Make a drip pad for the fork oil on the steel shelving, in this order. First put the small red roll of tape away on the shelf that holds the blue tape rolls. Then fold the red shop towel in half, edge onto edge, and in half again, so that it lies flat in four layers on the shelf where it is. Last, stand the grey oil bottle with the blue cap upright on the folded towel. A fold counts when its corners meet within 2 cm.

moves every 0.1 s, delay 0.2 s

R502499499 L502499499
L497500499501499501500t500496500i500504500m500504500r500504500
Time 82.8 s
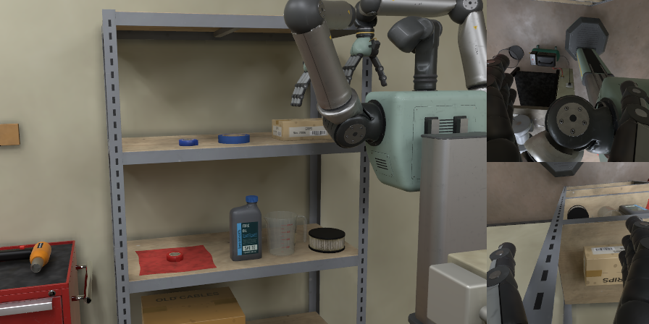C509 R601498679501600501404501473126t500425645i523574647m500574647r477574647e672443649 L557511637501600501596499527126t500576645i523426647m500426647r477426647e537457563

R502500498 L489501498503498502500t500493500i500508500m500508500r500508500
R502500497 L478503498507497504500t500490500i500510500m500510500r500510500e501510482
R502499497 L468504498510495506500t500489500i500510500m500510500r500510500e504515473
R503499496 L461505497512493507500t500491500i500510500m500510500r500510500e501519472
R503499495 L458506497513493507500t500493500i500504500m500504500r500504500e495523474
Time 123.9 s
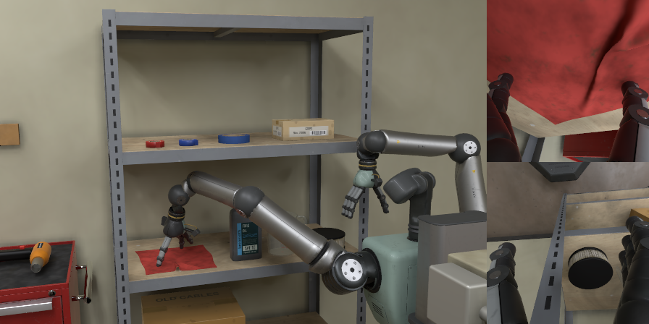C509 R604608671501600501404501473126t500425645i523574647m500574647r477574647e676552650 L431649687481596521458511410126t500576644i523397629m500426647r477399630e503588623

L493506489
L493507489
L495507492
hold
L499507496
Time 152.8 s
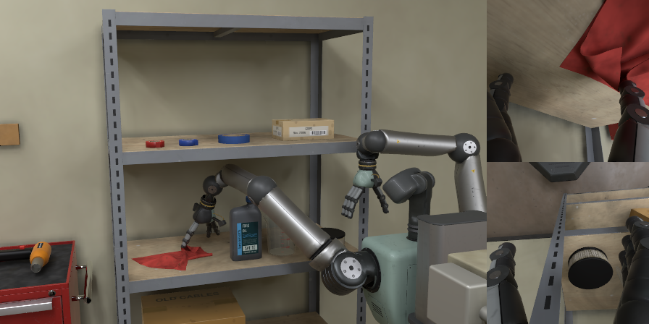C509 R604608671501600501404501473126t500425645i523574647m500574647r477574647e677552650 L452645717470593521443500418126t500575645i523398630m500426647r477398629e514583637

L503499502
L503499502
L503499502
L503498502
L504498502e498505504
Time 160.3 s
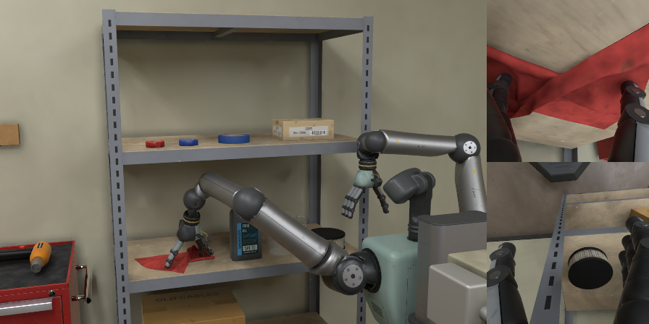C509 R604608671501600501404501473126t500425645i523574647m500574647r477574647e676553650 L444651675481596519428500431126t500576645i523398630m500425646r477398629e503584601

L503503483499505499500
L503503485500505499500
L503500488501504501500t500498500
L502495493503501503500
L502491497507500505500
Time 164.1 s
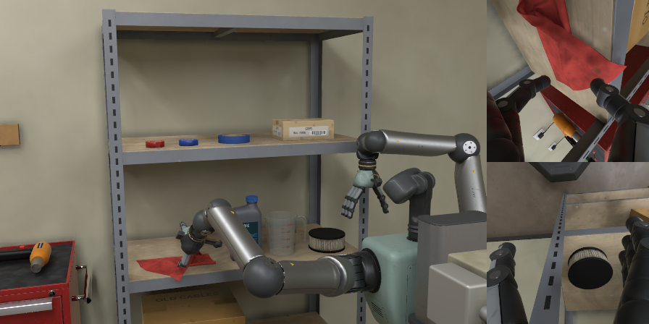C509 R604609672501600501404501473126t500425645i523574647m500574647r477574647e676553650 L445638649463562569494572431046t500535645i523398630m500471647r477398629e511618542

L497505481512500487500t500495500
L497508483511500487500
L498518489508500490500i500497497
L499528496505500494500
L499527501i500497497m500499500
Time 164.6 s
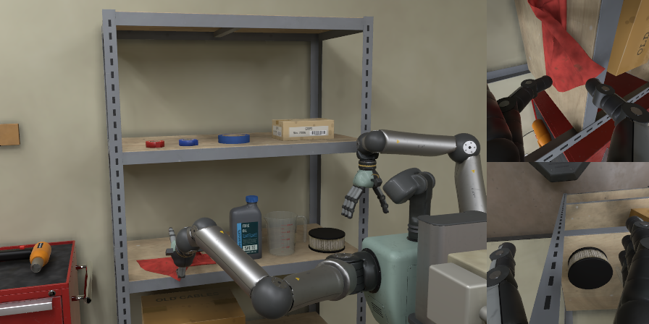C509 R604608671501600501404501473126t500425645i523574647m500574647r477574647e677553650 L443644640477554581513584448040t500530645i523399631m500473647r477397629e515629536

L500522502
L501511501
hold
hold
hold
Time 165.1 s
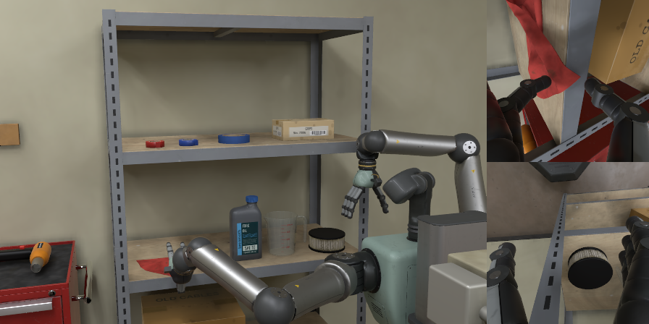C509 R604609672501600501404501473126t500425645i523574647m500574647r477574647e677553650 L442654641478553582514585449040t500530645i523400631m500472647r477397629e516633535

L500501505
L499503510
L498501511
L498496509
L500491505
L502488501
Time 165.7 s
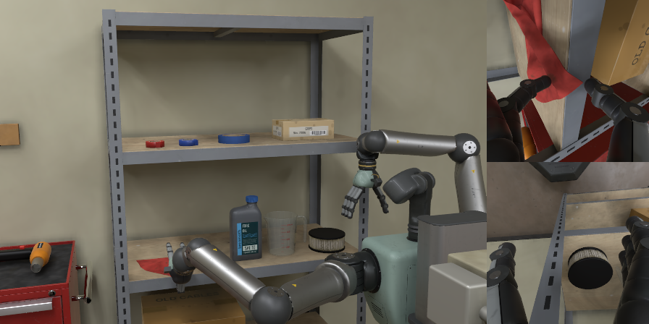C509 R604609672501600501404501473126t500425645i523574647m500574647r477574647e677553650 L441655645478553582514585449040t500530645i523400631m500472647r477397629e513632537

L502488498
L502489497
L501493497
hold
hold
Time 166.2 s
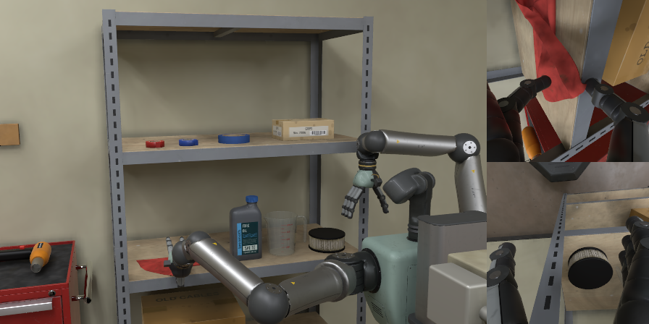C509 R604609672501600501404501473126t500425645i523574647m500574647r477574647e677553650 L441649645478553582514585449040t500530645i523400631m500472647r477397629e512631538

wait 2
Lt500498500i500498498m500502500
Lt500495500m500505500
Lt500495500
Lt500495500m500505500
Lt500495500m500505500
Lt500495500m500505500
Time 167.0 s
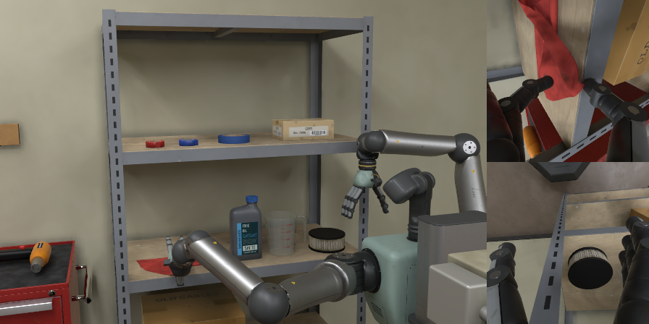C509 R604609672501600501404501473126t500425645i523574647m500574647r477574647e677553650 L441649645478553582514585449033t500526645i523400632m500476647r477397629e512631538

Lt500495500m500505500
Lt500495500m500505500
Lt500495500m500505500
Lt500495500m500505500
Lt500495500m500505500
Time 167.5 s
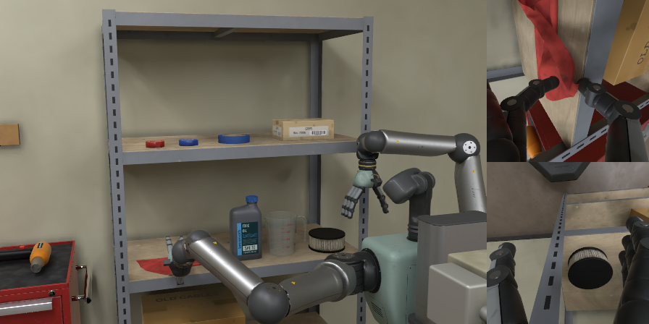C509 R604609672501600501404501473126t500425645i523574647m500574647r477574647e677553650 L441649645478553582514585449019t500520645i523401632m500483647r477397629e512631538

Lt500495500m500505500
Lt500495500m500505500
Lt500495500m500505500
Lt500495500m500505500
Lt500495500m500505500
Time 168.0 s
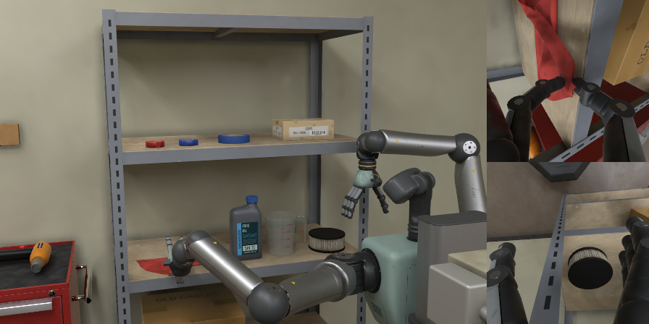C509 R604609672501600501404501473126t500425645i523574647m500574647r477574647e677553650 L441649645478553582514585449005t500513645i523401632m500490647r477397629e512631538

Lt500495500m500506500
Lt500494499m500507499
Lt500495499m500505499
Lt500488494i500498498m500518491r500503502
Lt500478488i500501501m500532480r500506505
Lt500471482i500504503m500541470r500506505
Lt500472483i500506505r500506505
L502498500i500506505r500506505
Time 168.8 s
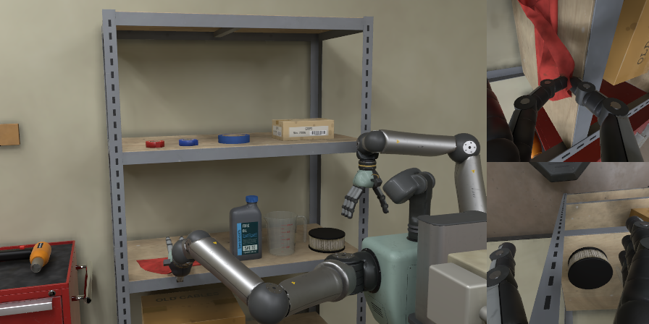C509 R604609672501600501404501473126t500425645i523574647m500574647r477574647e677553650 L441649645478553582514585449000t500508646i523402633m500493648r477401632e512631538

Li500507505r500507505
Li500505503r500507504
Lr500507504
Lr500507504
Lt500475485i500497498r500507504
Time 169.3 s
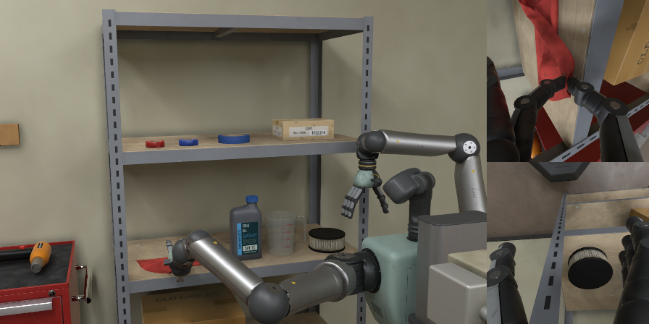C509 R604609672501600501404501473126t500425645i523574647m500574647r477574647e677553650 L441649645478553582514585449000t500506645i523412641m500493648r477410639e512631538

Lr500507504
Lr500506503
hold
hold
hold
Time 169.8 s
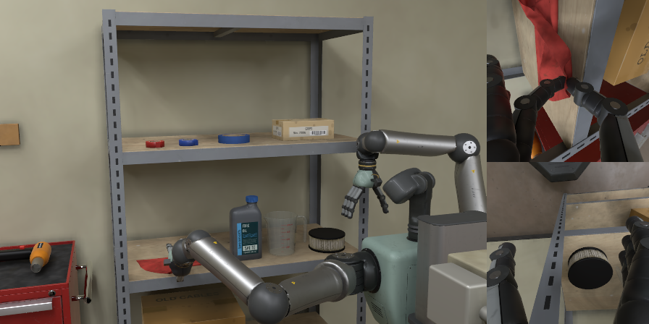C509 R604609672501600501404501473126t500425645i523574647m500574647r477574647e677553650 L441649645478553582514585449000t500506644i523415642m500493648r477420644e512631538

Lr500501500
hold
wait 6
L501492504499499501500
L500485509497499502500
L500480514496499502500
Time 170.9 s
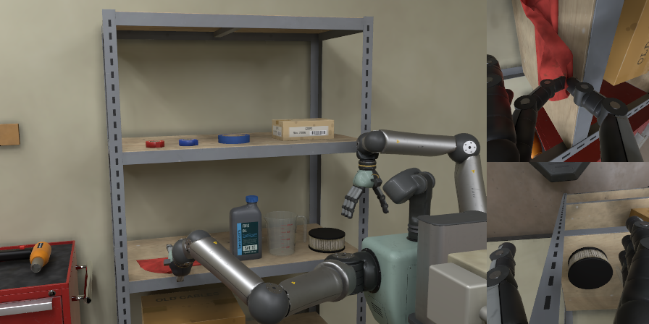C509 R604609672501600501404501473126t500425645i523574647m500574647r477574647e677553650 L441649645477553582514585449000t500506644i523415642m500494648r477422645e512631538

L498476516495498503500
L497475517495497503500
L496474517494497504500
L493474516494497504500
L490475517493496505500
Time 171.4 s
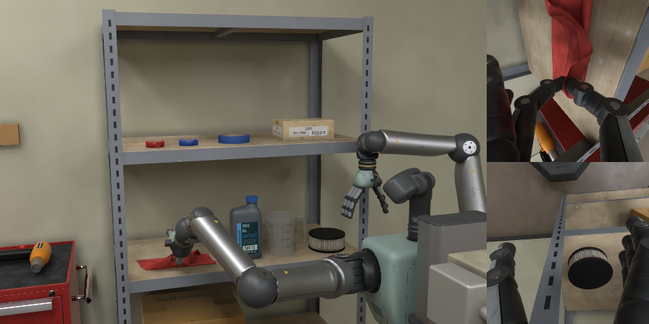C509 R604609672501600501404501473126t500425645i523574647m500574647r477574647e677553650 L439636655471559575512580441000t500506644i523414642m500494648r477422645e504622548

L487480517493496505500
L486484516493496505500e488480530
L486487514494497504500e495475524
L490490512495497504500
L495493507497498503500
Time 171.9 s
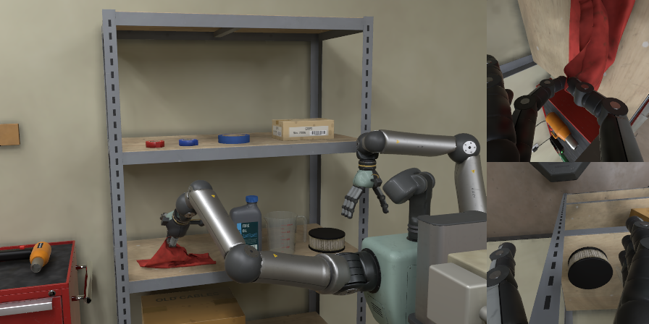C509 R604609672501600501404501473126t500425645i523574647m500574647r477574647e676553650 L431627664462566564510572432000t500506644i523414642m500493648r477422645e498611564

hold
hold
hold
hold
hold
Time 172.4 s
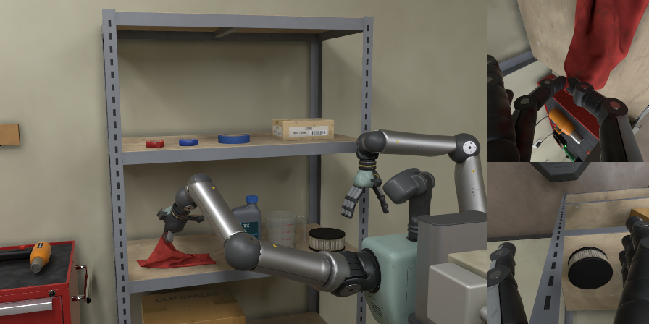C509 R604608671501600501404501473126t500425645i523574647m500574647r477574647e676553650 L430625666459567562510571430000t500506644i523414642m500493648r477422645e498608566

hold
hold
hold
hold
hold
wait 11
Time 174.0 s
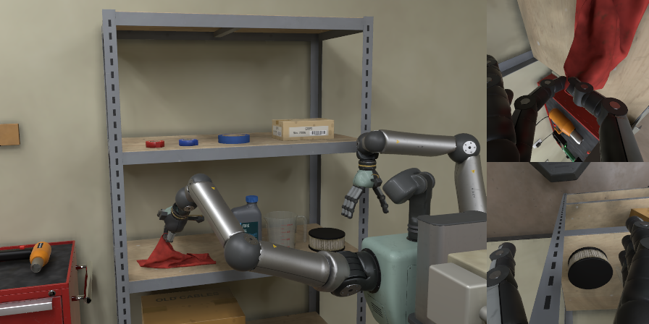C509 R604609672501600501404501473126t500425645i523574647m500574647r477574647e677553650 L430625666459567562509571430000t500505644i523413642m500494648r477422645e498608566

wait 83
L496501496499500500500
L490505493497500499500
L485508491496500499500
L481510491495499499500
L479512496494499499500
L479512501494500499500
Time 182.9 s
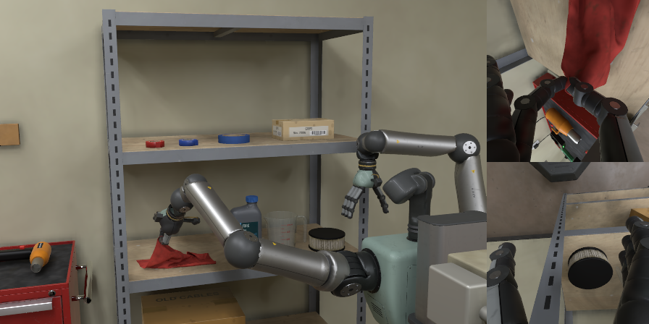C509 R604609672501600501404501473126t500425645i523574647m500574647r477574647e677553650 L424628663460570559510567427000t500506644i523413642m500494648r477422645e497605569

L483510504496500500500
L488506504497499500500
L494502501
hold
L501499499
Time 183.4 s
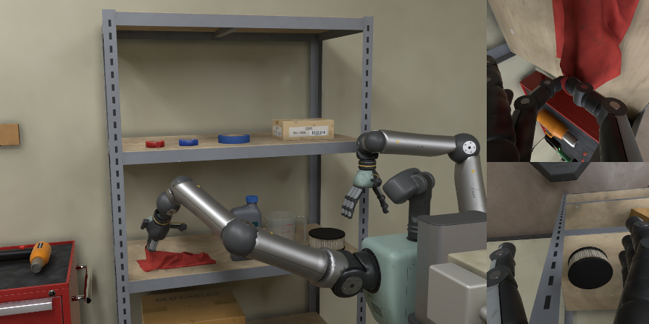C509 R604609672501600501404501473126t500425645i523574647m500574647r477574647e677553650 L414634664461576552512560421000t500505644i523413642m500493648r477422645e496600579

hold
hold
hold
hold
hold
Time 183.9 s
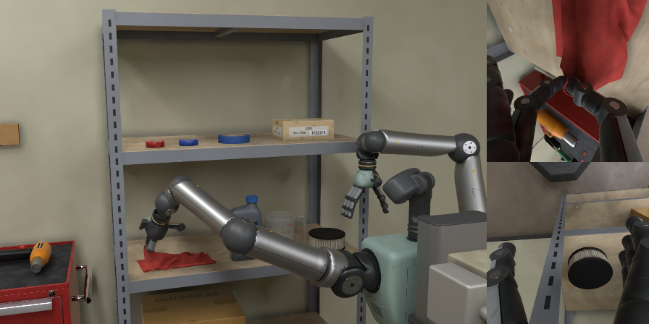C509 R604608672501600501404501473126t500425645i523574647m500574647r477574647e677553650 L414634664461576552512560421000t500505644i523413642m500493649r477422645e496600578

hold
hold
hold
hold
hold
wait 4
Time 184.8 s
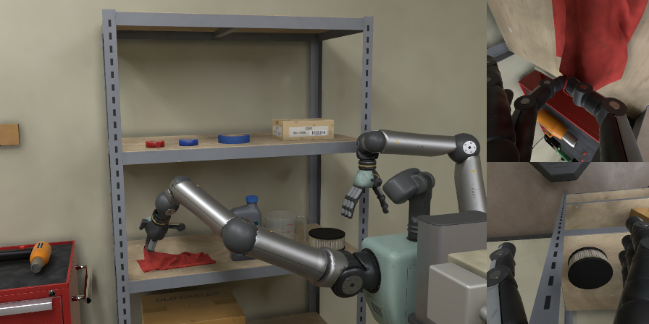C509 R604609672501600501404501473126t500425645i523574647m500574647r477574647e677553650 L414634664460576552512560421000t500505644i523413642m500493649r477422645e496600578

hold
hold
hold
hold
hold
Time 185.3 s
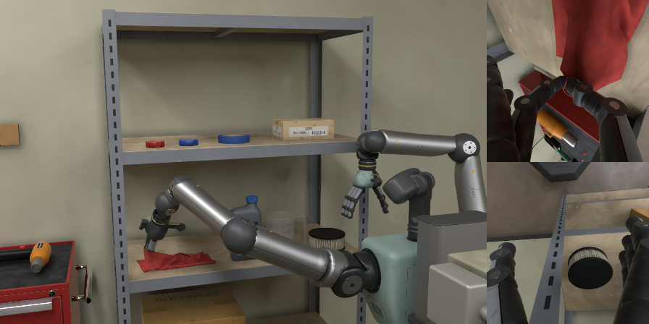C509 R604609672501600501404501473126t500425645i523574647m500574647r477574647e677553650 L414634664460576552512560421000t500505644i523413642m500493649r477422645e496600578

hold
hold
hold
hold
hold
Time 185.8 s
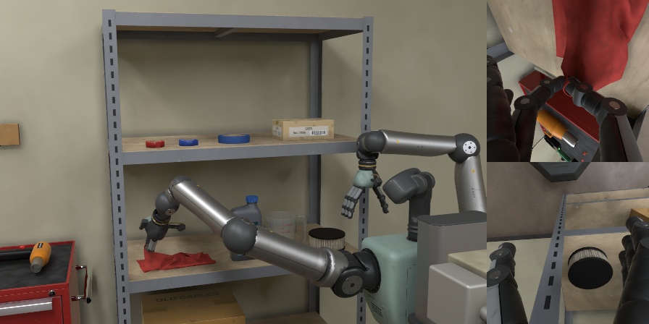C509 R604609672501600501404501473126t500425645i523574647m500574647r477574647e677553650 L414634664461576552512560421000t500505644i523413642m500493649r477422645e496600578

hold
hold
hold
hold
hold
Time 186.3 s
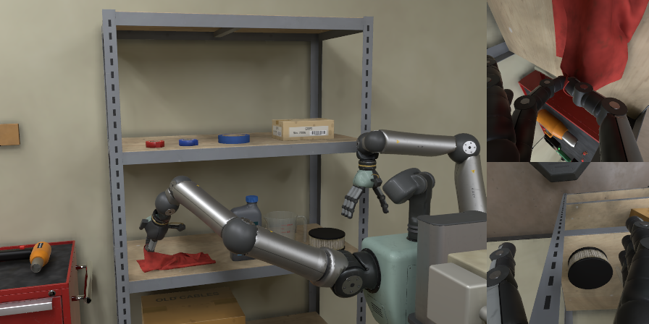C509 R604609672501600501404501473126t500425645i523574647m500574647r477574647e677553650 L414634664461576552512560421000t500505644i523413642m500492649r477422645e496600578

hold
hold
hold
hold
hold
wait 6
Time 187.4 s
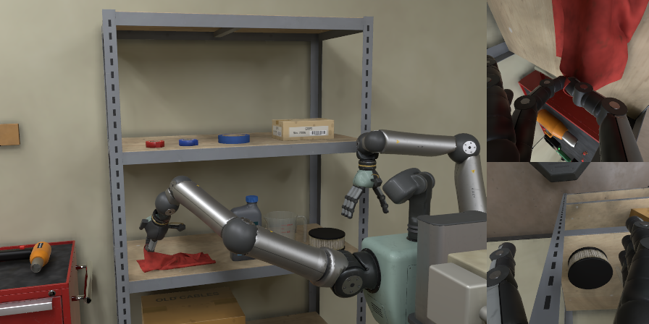C509 R604609672501600501404501473126t500425645i523574647m500574647r477574647e677553650 L414634664460576552512560421000t500505644i523413642m500493649r477422645e496600578

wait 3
L499498507497500499500
L495499515494500499500
L492502522493499499500
L490506525492499498500
L488512522492499498500
L487517520493499499500
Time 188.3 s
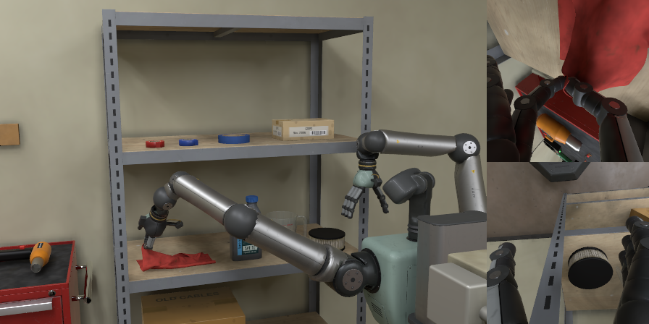C509 R604609672501600501404501473126t500425645i523574647m500574647r477574647e677553650 L411635671462581545514553416000t500505644i523413642m500493649r477422645e497594590

L487521517493500499500
L490522515494500499500
L492520512495499500500
L495515508496499500500
L498508504
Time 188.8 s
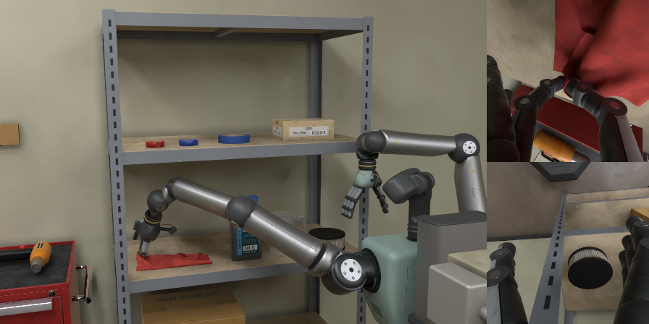C509 R604609672501600501404501473126t500425645i523574647m500574647r477574647e677553650 L404647683464588532516539410000t500505644i523413642m500493649r477422645e498596621

hold
hold
hold
hold
hold
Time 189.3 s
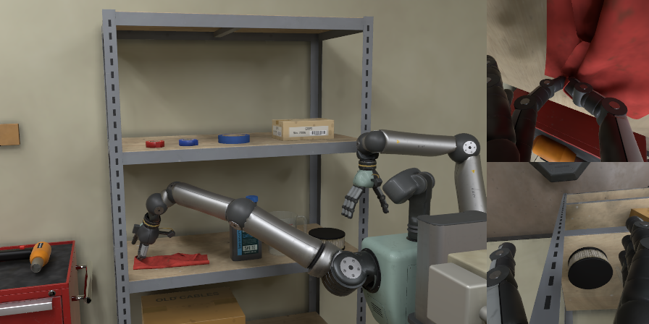C509 R604608671501600501404501473126t500425645i523574647m500574647r477574647e677553650 L403650684464588530516538409000t500504644i523413642m500493649r477422645e498597625

hold
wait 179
L502497498
L502491495502501501500
L503483491504501503500
L505477487506502505500
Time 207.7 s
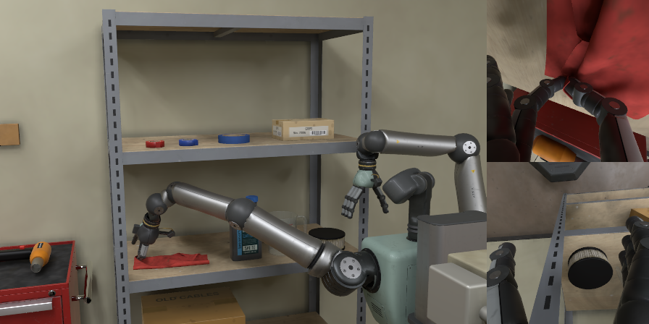C509 R604609672501600501404501473126t500425645i523574647m500574647r477574647e677553650 L403649684464588531516538409000t500505644i523413642m500493649r477422645e498596623

L505474486507502506500
L506473485508502506500
L506476486508502505500
L506480488507502505500
L505484490506502504500
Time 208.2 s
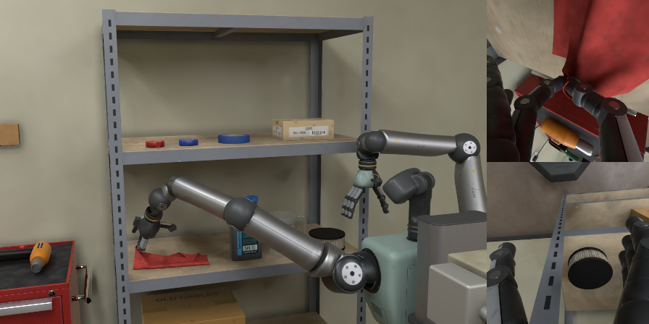C509 R604608671501600501404501473126t500425645i523574647m500574647r477574647e677553650 L405637677457580542509551414000t500505644i523413642m500492649r477422645e497593600

L503491494503501502500
L502496498
hold
hold
hold
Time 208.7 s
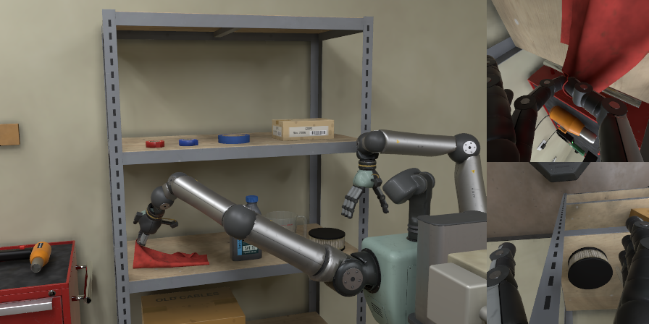C509 R604609672501600501404501473126t500425645i523574647m500574647r477574647e677553650 L406632674455575548505557418000t500505644i523413642m500493649r477422645e496594593

hold
hold
hold
hold
hold
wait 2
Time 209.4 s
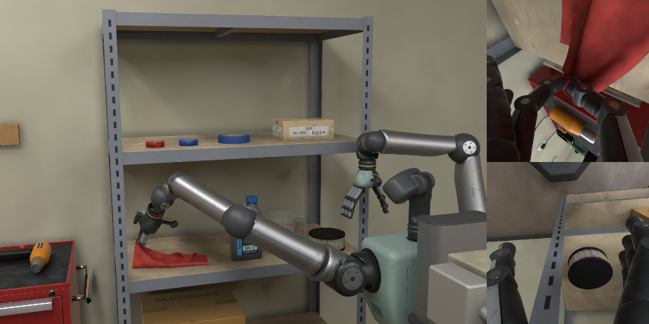C509 R604609672501600501404501473126t500425645i523574647m500574647r477574647e677553650 L406632673455575548505556418000t500504644i523413642m500493649r477422645e496594593

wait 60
L499502504499500500500
L497506510498499499500
L495509515496499497500
L493510517495499496500
L493513517495498496500
L495515515495498496500
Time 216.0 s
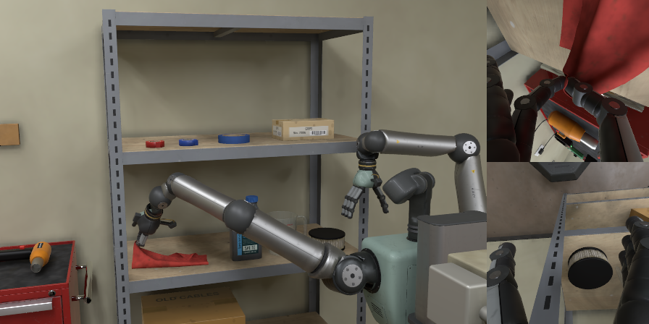C509 R604609672501600501404501473126t500425645i523574647m500574647r477574647e677553650 L403636680457579543508551415000t500504644i523413642m500493649r477422645e497593606

L496514511495499497500
L497510508496499498500
L499505504498499499500
hold
L502498499500500500500
